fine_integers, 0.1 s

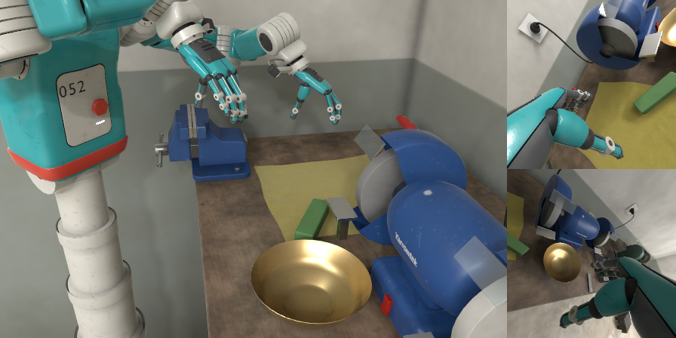R 345 32 276, 0 0 -100, 100 0 0, 63, tips 10 -8 81, 14 69 82, 3 70 83, -8 70 80, -19 69 68. L 355 286 180, 2 -10 -99, -95 -31 1, 63, tips 10 8 81, 14 -69 82, 3 -70 83, -8 -70 80, -19 -69 68. Camera 713 -398 492, -52 71 -48, 81 59 0
34489,3154,27558,-22201,-22222,58,6340,982,-761,8133,1394,6941,8211,259,6984,8272,-830,7005,8028,-1857,6864,6762,35506,28554,17960,24868,-18059,1169,6340,993,765,8132,1393,-6946,8210,264,-6977,8270,-829,-7023,8022,-1858,-6866,6760

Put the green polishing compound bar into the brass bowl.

34496,3152,27528,-22196,-22223,42,6340,982,-761,8133,1394,6941,8211,259,6984,8273,-830,7005,8029,-1857,6864,6762,37810,26556,14483,25518,-17837,1402,6340,993,759,8134,1393,-6942,8211,264,-6973,8270,-829,-7025,8021,-1857,-6864,6761
